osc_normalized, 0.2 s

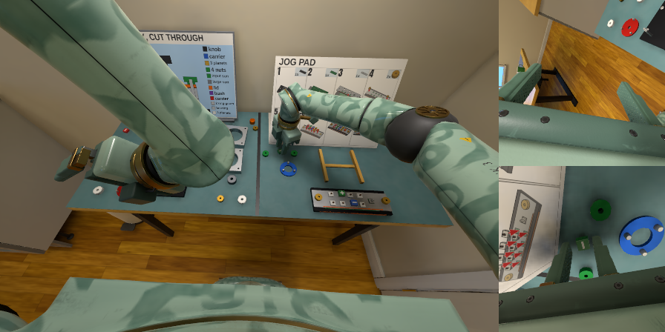R 598 -96 795, 1 1 -100, -91 -41 -1, 31. L 291 242 1047, 3 85 -53, 20 -52 -83, 110. Base. Camera 157 3 1312, 56 3 -83, 5 -100 0

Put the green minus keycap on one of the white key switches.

[0.003, 0.006, -0.042, 0.000, 0.000, 0.000, 0.44, 0.000, 0.000, 0.000, 0.000, 0.000, 0.000, -1.00, 0.000, 0.000, 0.000]
